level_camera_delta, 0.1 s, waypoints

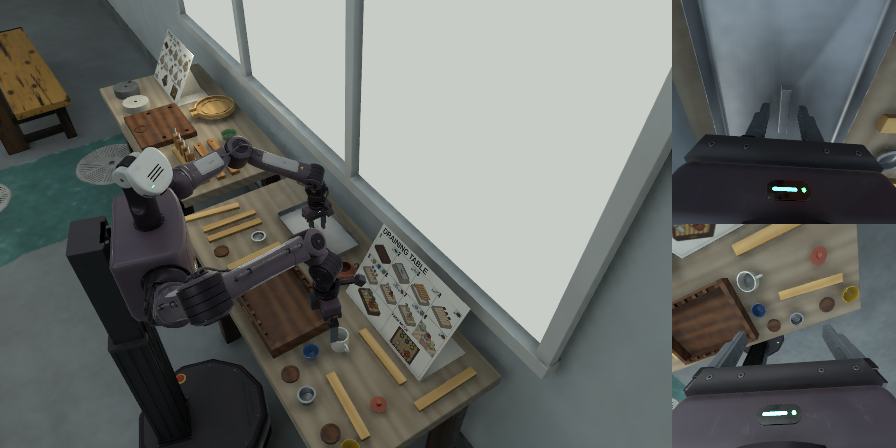R -31 1125 815, 0 100 0, 28 0 -96, 110. L -84 1414 1473, 0 100 0, -85 0 -53, 40. Base. Camera 1440, -1 69 73, 100 1 0

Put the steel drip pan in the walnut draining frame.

R500500500500500500500 L499506500500501500500 B500500500
